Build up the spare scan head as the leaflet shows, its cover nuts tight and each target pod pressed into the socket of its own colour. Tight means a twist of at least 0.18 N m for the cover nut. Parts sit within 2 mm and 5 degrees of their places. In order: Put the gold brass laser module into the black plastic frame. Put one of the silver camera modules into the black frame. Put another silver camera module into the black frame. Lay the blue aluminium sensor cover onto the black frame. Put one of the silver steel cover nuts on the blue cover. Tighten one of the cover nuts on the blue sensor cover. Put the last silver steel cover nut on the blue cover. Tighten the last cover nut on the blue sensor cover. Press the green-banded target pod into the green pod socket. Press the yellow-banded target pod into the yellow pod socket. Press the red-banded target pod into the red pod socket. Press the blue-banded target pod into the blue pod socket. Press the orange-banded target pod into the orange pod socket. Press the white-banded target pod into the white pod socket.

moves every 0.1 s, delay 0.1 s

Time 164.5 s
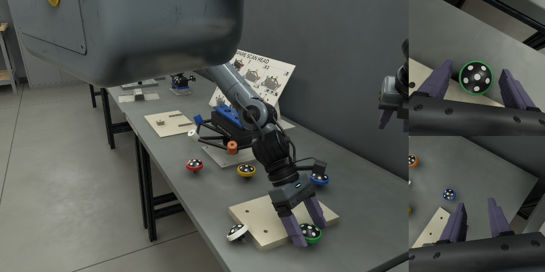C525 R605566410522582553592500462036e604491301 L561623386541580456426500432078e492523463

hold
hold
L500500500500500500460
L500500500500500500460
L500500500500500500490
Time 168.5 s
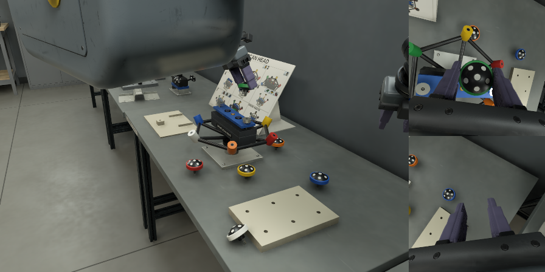C525 R605566410522582553592500462036e604491301 L537571505544589491544470415052e438483495

L490510552497484505500
L490517550497484504500
L491527544497485504500
L492532540498487504500
L494532531499490503500
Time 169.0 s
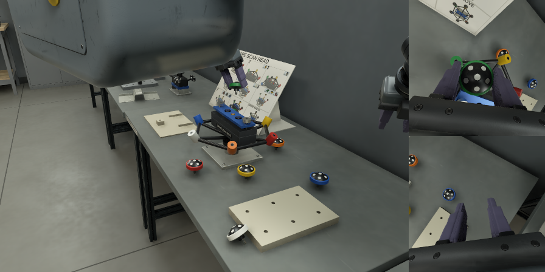C525 R605566410522582553592500462036e604491301 L532581532538592497569469434052e447486494

L495529521499492502500
L496525507
L498521496500499501500
L499512495
hold
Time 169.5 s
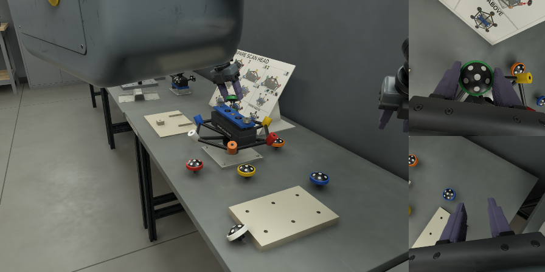C525 R605566410522582553592500462036e604491301 L530595538535594498576471442052e457494492

hold
hold
L500503498
L500506497
L500507496
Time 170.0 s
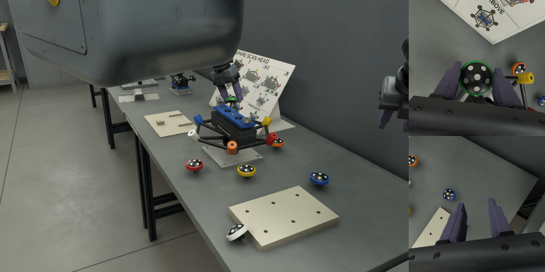C525 R605566410522582553592500462036e604491301 L530596537535594499576471442052e457496492

L500506496
L500505496500499500500
hold
hold
L500507495
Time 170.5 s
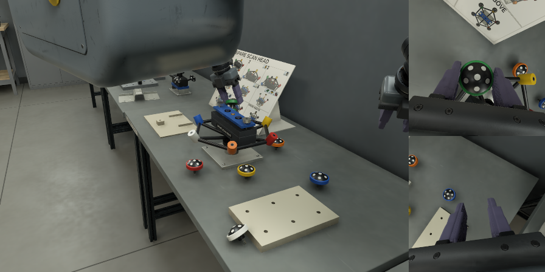C525 R605566410522582553592500462036e604491301 L530597537535594500576471442052e456496492

L499510493499501500500
L499512492
L499514490
hold
hold
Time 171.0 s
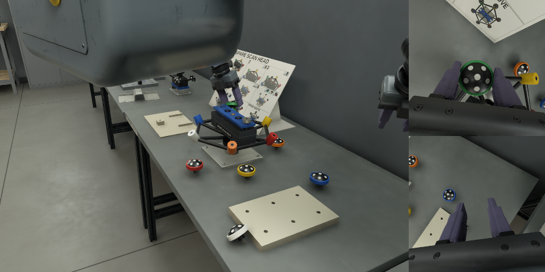C525 R605566410522582553592500462036e604491301 L530599535536593499576470442052e455497492

L499507494
L500504496
L500502498
L500500499500500500500
hold
hold
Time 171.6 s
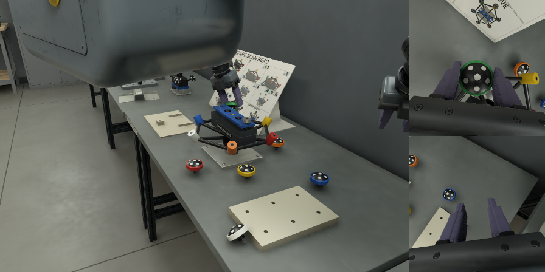C525 R605566410522582553592500462036e604491301 L530599535536593499576471442052e456497492

L501500499500500500518
hold
hold
hold
L500500500
hold
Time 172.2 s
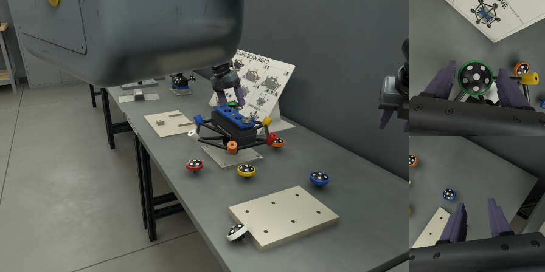C525 R605566410522582553592500462036e604491301 L530599535536593500576471442070e456497492

L499497501
L499487502500501500500
L500475502501502500500
L505467491502505499500
L511466475504508498500
